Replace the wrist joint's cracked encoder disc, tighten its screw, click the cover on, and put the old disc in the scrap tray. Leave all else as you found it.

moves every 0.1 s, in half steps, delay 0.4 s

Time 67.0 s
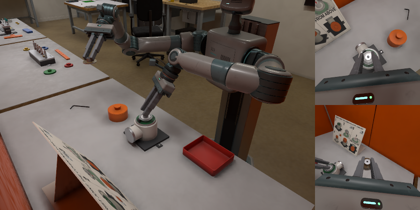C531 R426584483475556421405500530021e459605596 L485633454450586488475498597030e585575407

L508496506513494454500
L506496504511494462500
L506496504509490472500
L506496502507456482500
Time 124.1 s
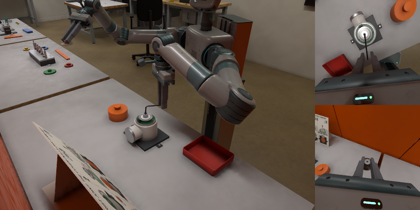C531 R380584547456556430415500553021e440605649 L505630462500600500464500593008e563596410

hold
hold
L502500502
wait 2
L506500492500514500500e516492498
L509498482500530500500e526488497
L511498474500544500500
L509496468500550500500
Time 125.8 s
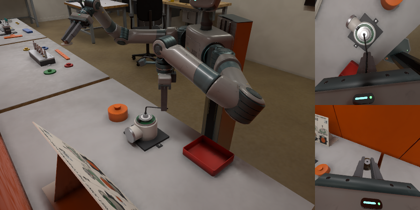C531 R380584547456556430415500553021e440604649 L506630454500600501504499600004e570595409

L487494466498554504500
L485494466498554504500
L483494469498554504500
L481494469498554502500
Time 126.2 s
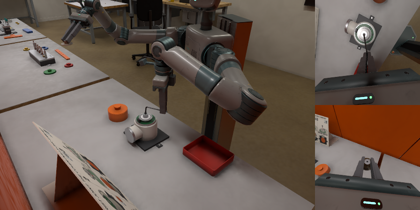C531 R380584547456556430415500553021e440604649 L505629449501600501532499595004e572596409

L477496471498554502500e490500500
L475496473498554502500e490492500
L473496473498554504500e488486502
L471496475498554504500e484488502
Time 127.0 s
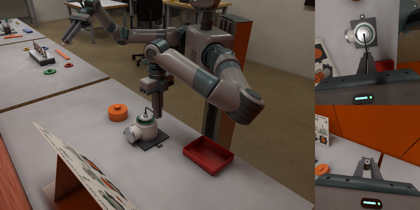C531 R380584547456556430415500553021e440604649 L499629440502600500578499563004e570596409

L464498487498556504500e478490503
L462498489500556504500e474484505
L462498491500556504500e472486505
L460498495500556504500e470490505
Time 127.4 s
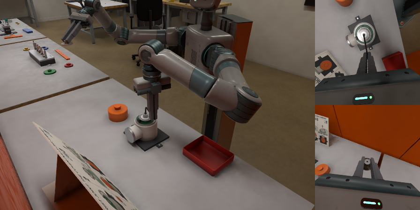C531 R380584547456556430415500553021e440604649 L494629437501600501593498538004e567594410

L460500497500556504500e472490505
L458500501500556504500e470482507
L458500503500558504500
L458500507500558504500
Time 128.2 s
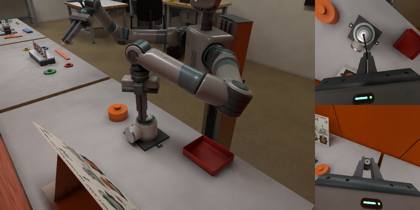C531 R380584547456556430415500553021e440605649 L484628436502600500598498483004e559590411

L461502523502558504500e472480509
L463502525502558504500
L463502529502560504500
L463502533502560504500
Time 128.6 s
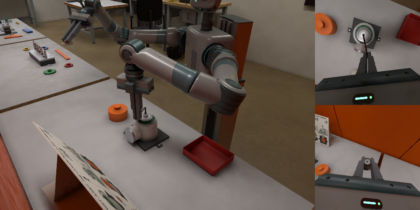C531 R380584547456556430415500553021e440605649 L479628437502600500590498456004e554589412

L465502535502560504500
L467502539502558504500
L469502541502558504500
L473502545504560504500
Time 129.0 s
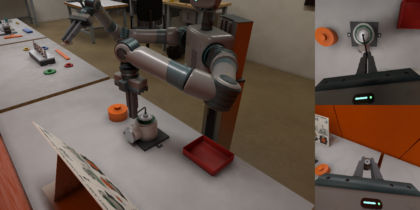C531 R380584547456556430415500553021e440604649 L475628440502600499574498432005e550586414

L475504547504560502500
L478504549504560502500
L482504551504560502500
L484504555504560502500
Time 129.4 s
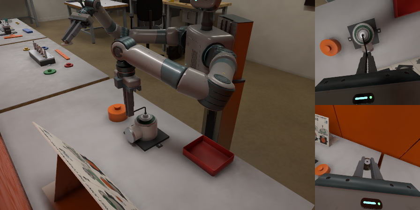C531 R380584547456556430415500553021e440605649 L471628444501600499552498414005e545586415

L488504556506560502500e476502509
L492504554506558500500e482500507
L493506546506544500500
L495506536506530500500
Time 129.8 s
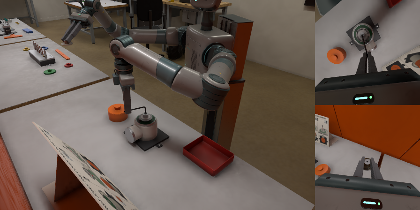C531 R380584547456556430415500553021e440605649 L469628448501600498526498403006e542586416

L497506530
hold
hold
hold
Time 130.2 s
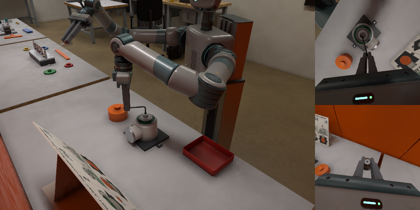C531 R380584547456556430415500553021e440605649 L468628453500600498499498400006e539585417

L497506526506512500500
L499506530506518500500
L499506534506524498500
L499506538506530498500
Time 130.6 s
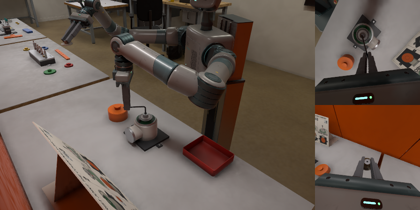C531 R380584547456556430415500553021e440605649 L468628454500600498495498400006e539585417

L501506540506532498500
L501506542506532498500
L503506546506532498500
L502496506500498500500
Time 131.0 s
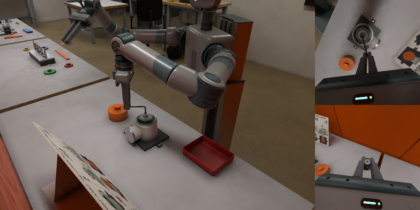C531 R380584547456556430415500553021e440605649 L468628455499600498490498401006e539585417

hold
hold
L500496508
hold
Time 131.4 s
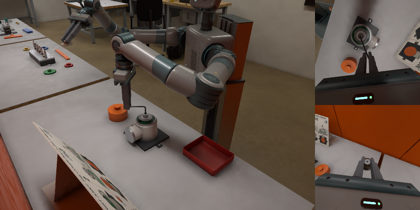C531 R380584546456556430415500553021e440605649 L468628455499600496479496402009e538585418

hold
L498498510502500500500
L498500508504494500500e498492502
L498502506506484500500e506484500
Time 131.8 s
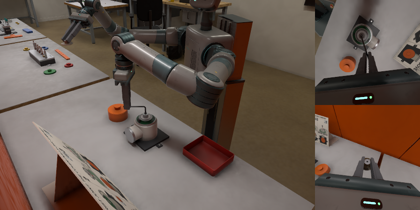C531 R380584548456556430415500553021e440604650 L468628455500600496486496401007e539585418

L498504502508476500500
L498506502508474500500
L496508500506480500500
L498508500504488500500
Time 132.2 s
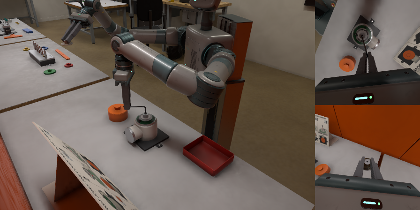C531 R380584547456556430415500553021e440604649 L468628455500600497490497401006e539585418

L498506502502494500526
L498506504500496502500
hold
hold
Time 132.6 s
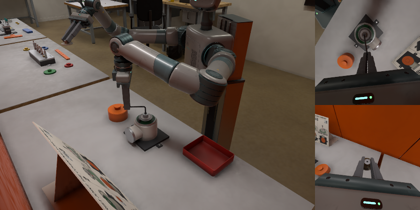C531 R380584547456556430415500553021e440604649 L468628454501600501503501400004e541583417

L502494502
L502484502
L502476502
L502468502
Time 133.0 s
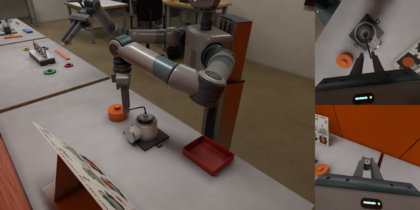C531 R380584547456556430415500553021e440604649 L467629454500600501505501400030e541584417

L502466502500494500500
L502472502500458500500
L502482502500416500500e498482504
L500492502500382498500e498484504
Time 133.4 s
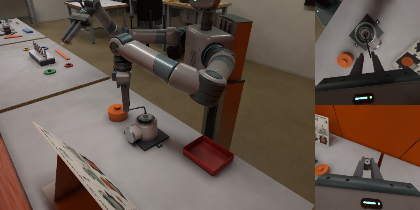C531 R380584547456556430415500553021e440604649 L467627454500600501505501400030e541583417

L500496502500366498500e498484504
L500498502500360498500
L502498502500358498500
L502498502500356500500
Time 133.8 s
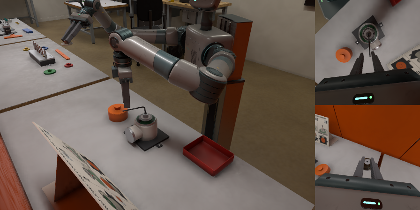C531 R380584547456556430415500553021e440604649 L467623454500600501531501405030e540581418

L502498502500356500500e502488502
L502498502500358500500
L502496502500358498500
L502498502500358498500
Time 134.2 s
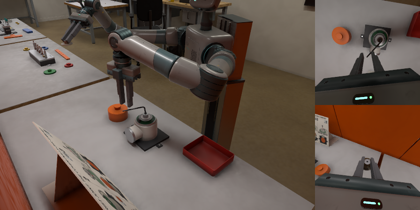C531 R380584547456556430415500553021e440604649 L467623454500600501588500453030e541579418

L502496502500356500500e498486504
L502498502500356500500
L502498502500358500500
L502498502500358500500e500484504
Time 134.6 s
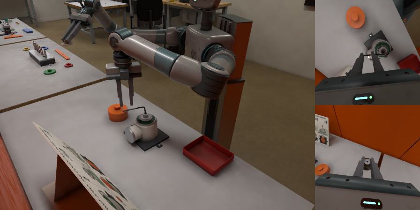C531 R380584547456556430415500553021e440604649 L467623454500600501596500529030e542577418

L502500502500364498500
L502510504500400500500
L502522504
L502532502500476500500
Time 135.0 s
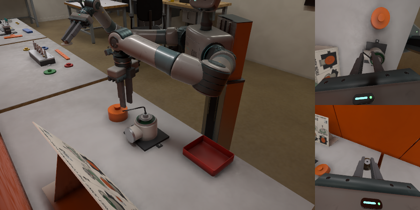C531 R380584547456556430415500553021e440604649 L467623454500600501547499588030e542575418

L502536502
L502526502
L502514502
hold
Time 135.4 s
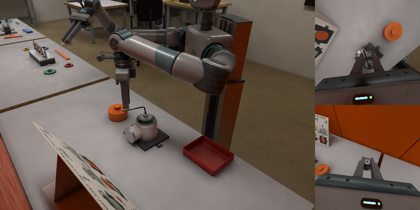C531 R380584547456556430415500553021e440604649 L467625454500600501497499600030e543574418

hold
L502498502500500500470
hold
hold
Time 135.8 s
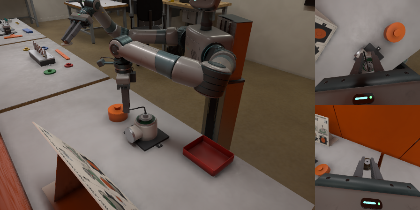C531 R380584547456556430415500553021e440604649 L467630454500600501495499600030e543576418

hold
hold
hold
L502500510502506500500
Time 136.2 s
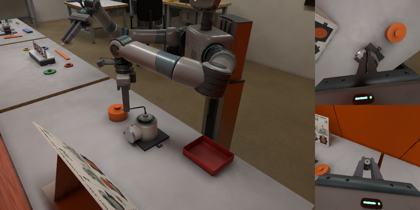C531 R380584547456556430415500553021e440604649 L467629453500600501493499600004e544576418

L502500514502512500500
L501502520504520498500
L501502524504524498500
L501504528504528498500
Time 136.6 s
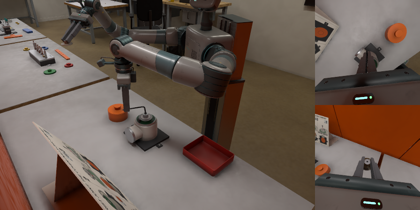C531 R380584547456556430415500553021e440604649 L467629453499600500492500600004e544576418

L503504532504530498500
L503504536504532498500
L503502540506532498500
L505504544508532498500
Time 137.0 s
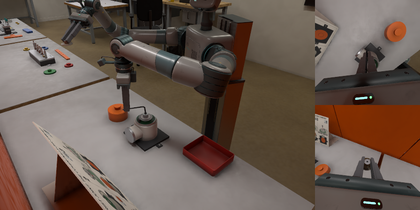C531 R380584547456556430415500553021e440604649 L467629454499600499498501600005e543576418

L505504546510532498500
L506504550510534498500e490504502
L502496508500496500500e498502500 B500500500
L500496506
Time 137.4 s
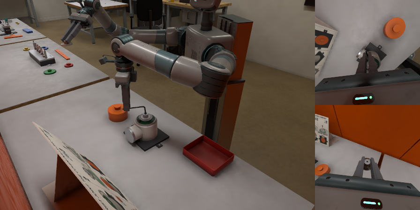C531 R380584546456556430415500553021e440605649 L467629454499600497510503599007e542576418

hold
hold
hold
hold
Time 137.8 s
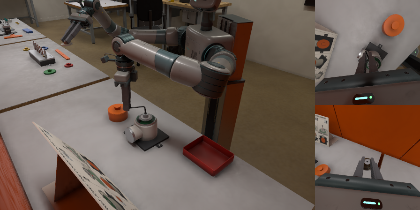C531 R380584546456556430415500553021e440605649 L468629454498600495515505599008e542575418

L498500512510494498500
L498500512514482496500
L498500504514474496500
L500502498510472498500
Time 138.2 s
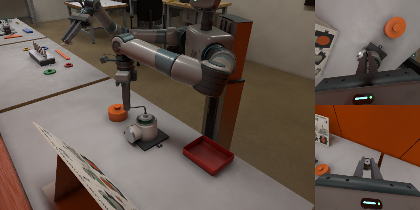C531 R380584547456556430415500553021e440604649 L468628454498600495510505599007e542575418

L500502496504480500500
L500500496502488500500
L500492498
L500480500
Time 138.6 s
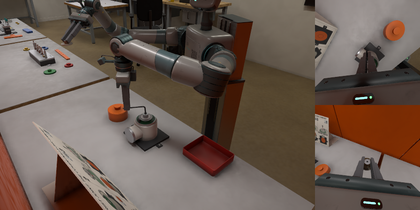C531 R380584547456556430415500553021e440604649 L468628454500600500498500600004e543576418

L500466500
L500456502500508502500
L500466502500544500500
L502482502500584502500
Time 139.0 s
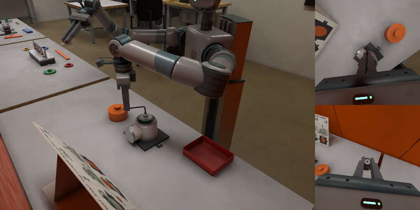C531 R380584547456556430415500553021e440604649 L468628453501600502491498600004e543576418

L502492502500616502500e490506502
L502496502500632502500e490508502
L502496502500638502500
L502498502500640502500
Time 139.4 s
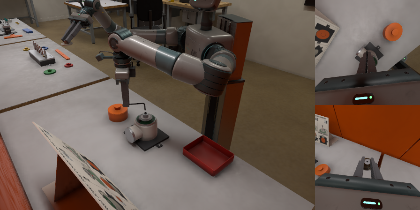C531 R380584547456556430415500553021e440604649 L467623453500600502502498600004e543575418

L502498502500640502500
L502498502500640502500e492510500
L502498502500640502500
L502498504500640502500
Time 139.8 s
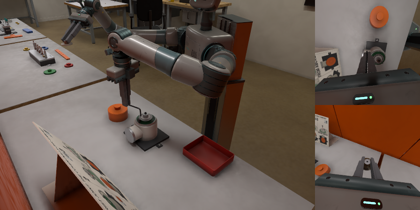C531 R380584547456556430415500553021e440604649 L467623453501600502567498574004e542576418

L502498504500640502500
L500498504500634502500e488510502
L490498514500598502500
L477498529
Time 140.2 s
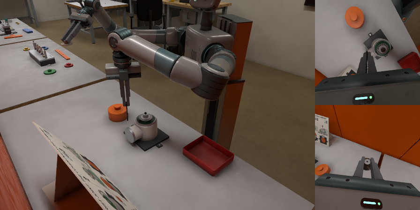C531 R380584547456556430415500553021e440604649 L467623453501600502600499507004e542578418

L456498555500524500500
L434498578498510500500e415484543
L419504597494508498500e398462561
L411510605490512496500e384456578
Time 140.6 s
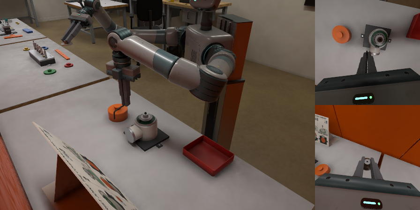C531 R380584547456556430415500553021e440604649 L467623454501600502583500444004e541580418

L411518605482520495500e379460590
L415524599476526491500e375456606
L425530588472532489500e381462612
L432534578470534489500e392462615
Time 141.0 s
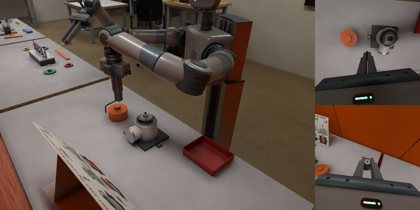C531 R380584547456556430415500553021e440604649 L456623466502600500578499438004e529577424

L438534568470534489500e404466617
L442534564470534489500e410474619
L444534560468536487500e416476627
L444534560468536487500e420484631
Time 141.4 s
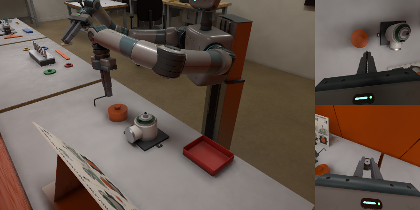C531 R380584547456556430415500553021e440604649 L443628481507599487568486428004e510570439

L444534560468536487500e424498630
L444532560468536487500
L444534558468536487500
L442532558470536487500
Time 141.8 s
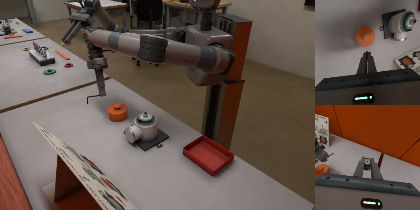C531 R380584547456556430415500553021e440604649 L433633491510594469552468421004e496565458

L442532560470536487500
L442532560468536487500
L442532562468536489500
L442534560468536489500
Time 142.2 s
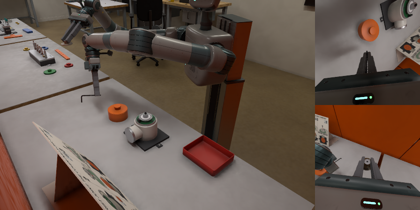C531 R380584547456556429415500553021e440604649 L424639501509586451533451419004e484565478

L444540558470534489500
L450548552474532489500
L463558537482522493500
L481562521
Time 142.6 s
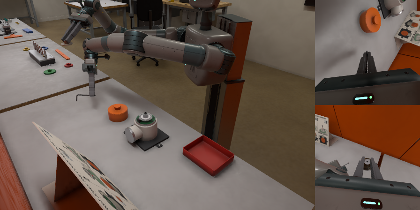C531 R380584547456556430415500553021e440604649 L414645510505576435513435425004e476571499

L494552506496506500500
L500538500
L502520500
L504508500500502500514
